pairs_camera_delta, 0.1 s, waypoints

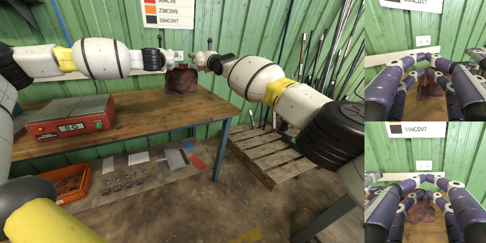R 88 -427 884, -33 -46 82, 94 -17 28, 0, tips 29 -8 235, 29 11 236, -29 11 236, -29 -14 236. L -93 -412 860, 12 -43 89, 99 7 -11, 0, tips 29 9 235, 29 -9 235, -29 -10 235, -29 15 235. Camera 1260, 0 -85 -53

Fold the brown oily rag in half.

R: position x=+0 y=+0 z=+0 thumb thumb_x=+0 thumb_y=+26 thumb_z=-14 index index_x=+0 index_y=-39 index_z=-22 middle middle_x=+0 middle_y=-40 middle_z=-22 ring ring_x=+0 ring_y=+40 ring_z=-22 | L: position x=+0 y=+0 z=+0 rotation rx=-0.7 ry=+0.0 rz=+0.2 thumb thumb_x=+0 thumb_y=-26 thumb_z=-14 index index_x=+0 index_y=+39 index_z=-22 middle middle_x=+0 middle_y=+38 middle_z=-21 ring ring_x=+0 ring_y=-39 ring_z=-21
